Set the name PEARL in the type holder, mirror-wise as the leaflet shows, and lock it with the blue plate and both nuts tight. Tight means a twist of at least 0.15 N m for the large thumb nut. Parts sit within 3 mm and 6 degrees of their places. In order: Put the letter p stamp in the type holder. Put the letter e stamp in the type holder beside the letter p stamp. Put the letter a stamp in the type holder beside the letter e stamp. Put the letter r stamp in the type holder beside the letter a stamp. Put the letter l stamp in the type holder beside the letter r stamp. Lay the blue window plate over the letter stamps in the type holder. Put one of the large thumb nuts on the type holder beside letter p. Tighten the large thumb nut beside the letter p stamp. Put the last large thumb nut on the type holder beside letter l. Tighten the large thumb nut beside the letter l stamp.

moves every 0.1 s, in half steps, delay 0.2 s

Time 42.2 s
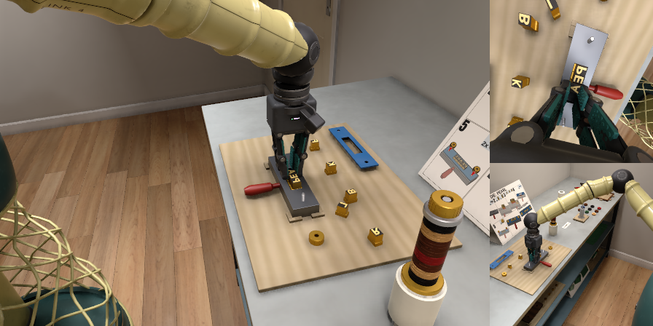C534 R514602399499600500402499481016e444491318

hold
hold
R500500500
hold
hold
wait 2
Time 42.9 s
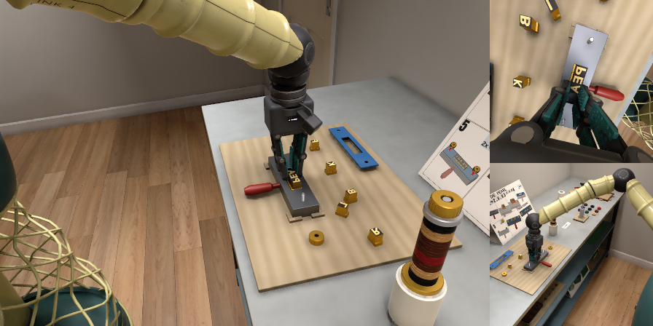C534 R514602399500600501402500481016e443491317

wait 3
R500500500500500500514
R500500500500500500508
hold
hold
R498494501
R500478500
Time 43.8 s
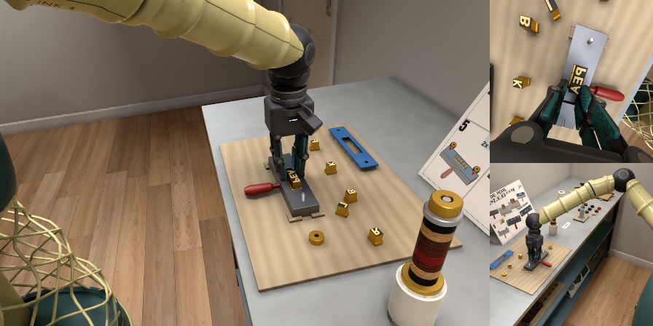C534 R514602399500600501402500481024e444491317

R503462493499496498522
R515462480499480498500
R529472464500460500500
R545488445499438503500
R556498433500422500500e510560447
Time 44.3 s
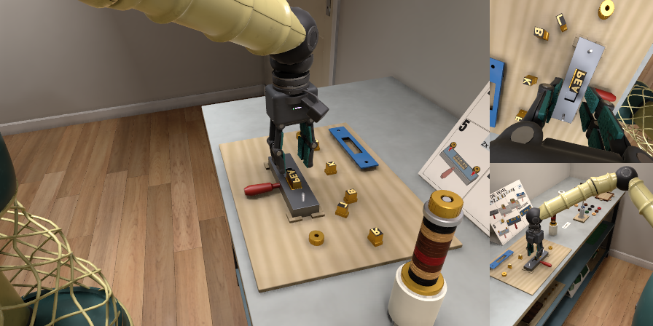C534 R516595396501600500404501471046e442489315

R559500429500416500500e509562448
R559500427500416500500e507552459
R559498429499418498500e506544469
R560500431499418498500
R562504432499416498500
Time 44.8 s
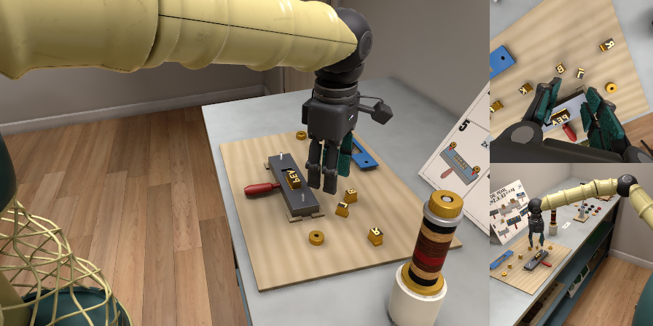C534 R531594378500600501449501414046e444502303

R562514432500418500500
R557524438499424498500
R541532453499442498500
R523532470499464498500
R510520486499484498500
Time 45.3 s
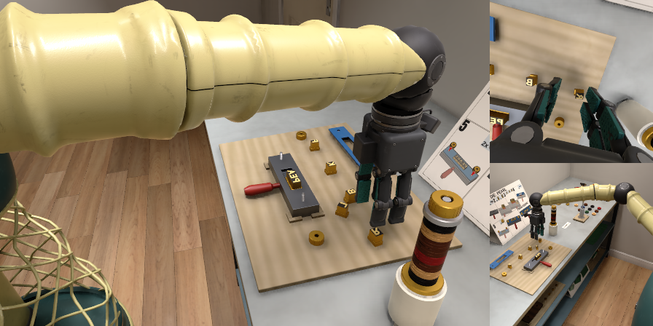C534 R547597359499600501520501402046e446514299

hold
R499498503
hold
hold
R500502500500500500482
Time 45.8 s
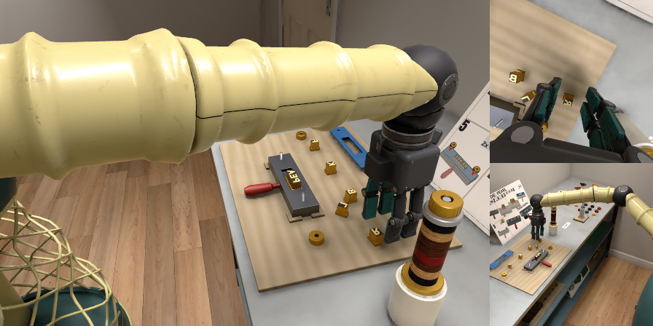C534 R549601357500600500531500405046e447518299

R500508500
R500514500
R501520502
R501520502
R498514501
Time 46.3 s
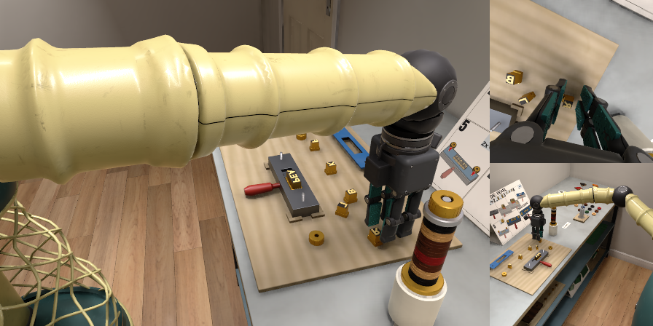C534 R549603357500600500531500405028e447519299

R498506501500500500472
hold
hold
hold
R500496500
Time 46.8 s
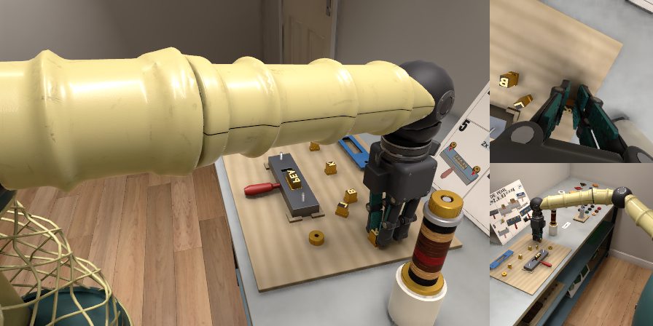C534 R549606357500600500531500405016e448521299

R498480501
R497462502
R491442508502494499500
R485436520503484501500
R469452543504462502500
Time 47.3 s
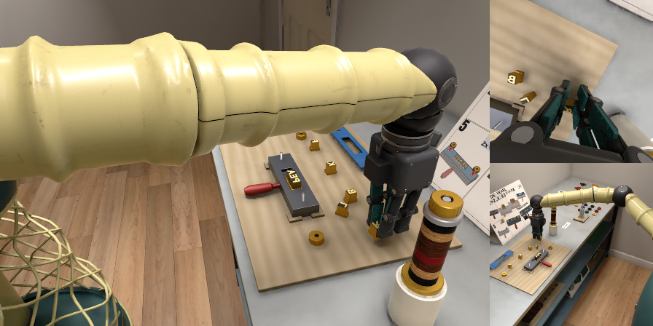C534 R549601357500600500531500405016e447519299

R451478567505442504500
R439492582506428506500
R434494588507422507500
R432496592507420510500
R433498593505420511500
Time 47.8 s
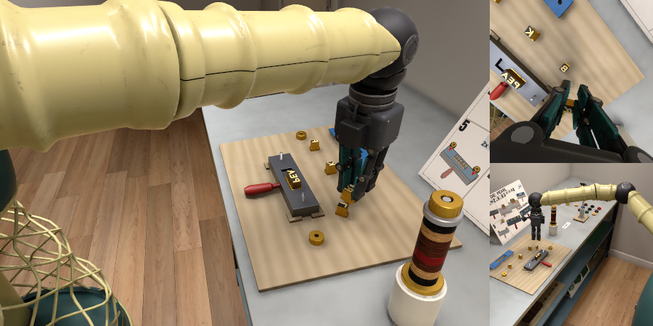C534 R537592372496600504572505430016e445514298

R433502593502422511500
R435504590502424511500
R440510579501430509500
R450518565500442507500
R467526541499464506500
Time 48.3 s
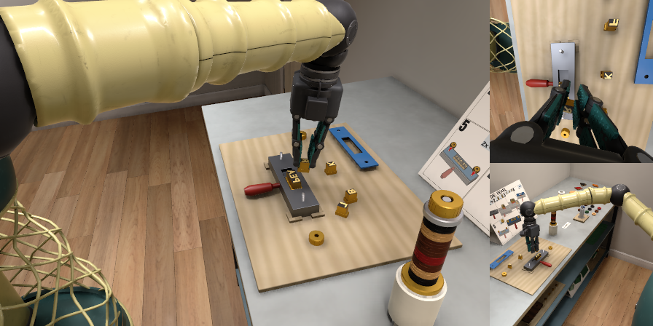C534 R520592397486599500599514496016e449516306

R486526519501484504500
R496516505501496502500
hold
hold
hold
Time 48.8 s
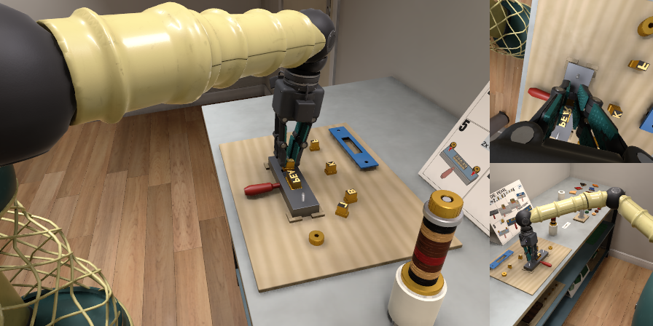C534 R514598404482598496596518519016e452519312

R500500500
R502504499
R502508499
R500510500
R500512500
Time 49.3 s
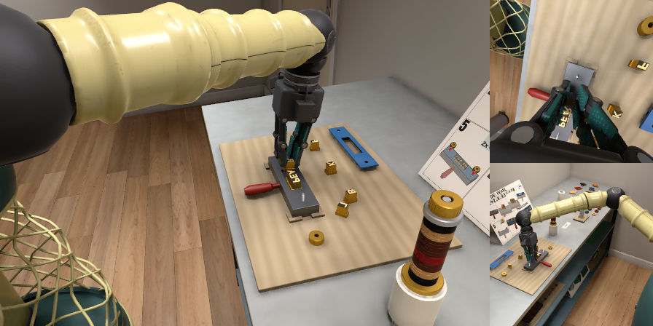C534 R514598404483598496597518519016e452519312

R501508502
R504504502
R504502502502500492500
R500506500504500481500
R498508497506498477500
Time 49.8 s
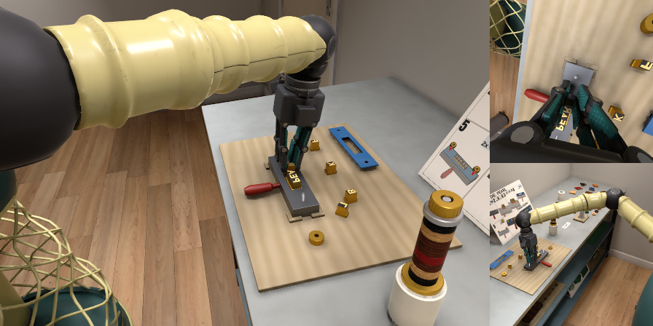C534 R514600404484599496597516519016e452520312

R497508492505498479500
R500508493504500485500
R499506496
hold
hold
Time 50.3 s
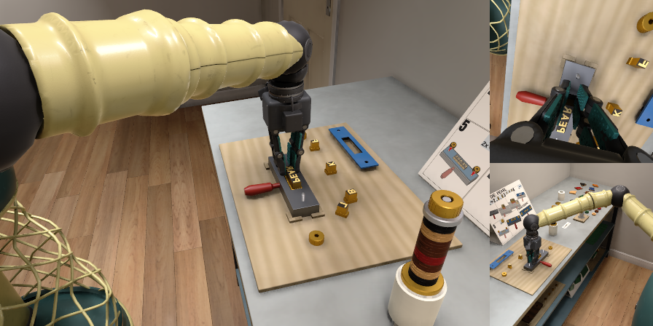C534 R513602403500600500598500519016e449517305

R500500500
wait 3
R500500500500500500514
R500500500500500500508
hold
hold
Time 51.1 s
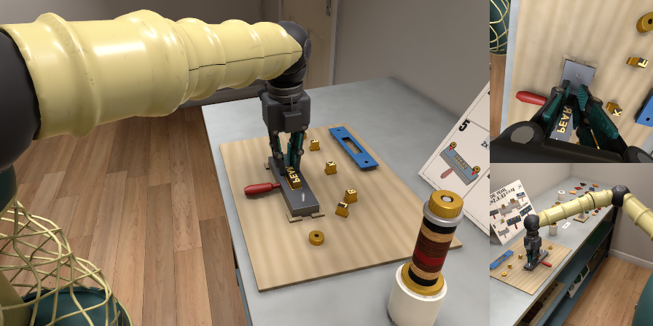C534 R513602403500600500598500519017e449517305

hold
hold
R500500500500500500504
hold
hold
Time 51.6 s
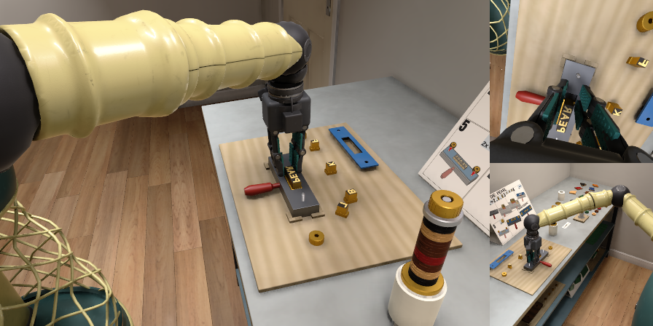C534 R513602403500600500598500519024e449517305

R500486500
R502470499500500500522
R506464491500506500500
R511468481499514498500
R525482454500530500500
R539494428500548500500
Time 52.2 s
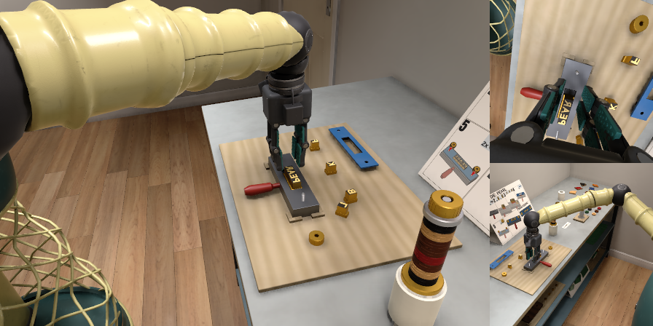C534 R514597402500600500598500518043e448515304

R550500409500560500500
R555500405500564500500
R554508408498562501500
R548520417500556500500
R535530438500542500500
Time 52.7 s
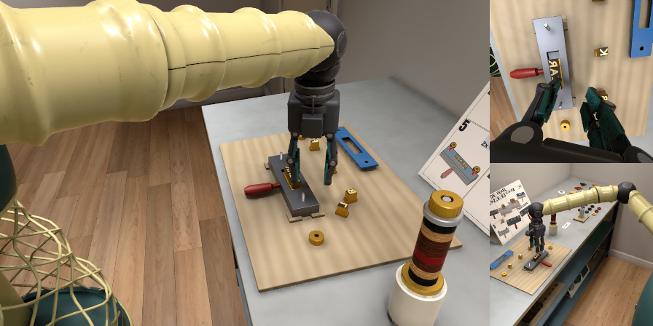C534 R526595380500600500595501468046e444514295

R520530462499526498500
R507518486
R501506497499502498500
hold
hold
